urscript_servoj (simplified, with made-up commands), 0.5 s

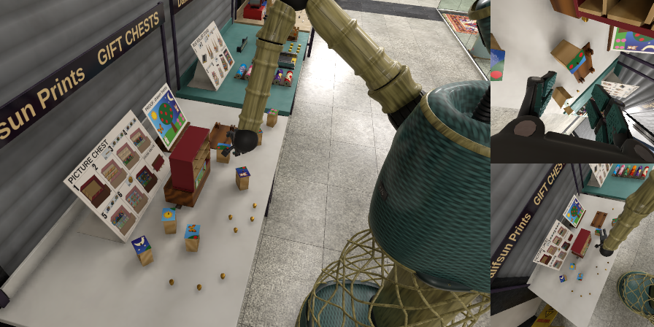R joints 131 19 9 123 77 66 60, 622 -424 155, 15 -75 -65, 38 -56 74, 65. Torso joints 705. Base. Camera 621 647 987, -3 -75 -66, -100 0 5
servoj([2.2899, 0.3315, 0.1488, 2.1536, 1.3438, 1.1473, 1.0406])
rq_move(108)
set_torso([0.705])
set_base([0.000, 0.000, 0.0000])

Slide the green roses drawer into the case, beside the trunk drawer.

servoj([2.4029, 0.5642, 0.0408, 2.0640, 1.6120, 1.0942, 0.7676])
rq_move(89)
set_base([0.000, 0.000, 0.0002])
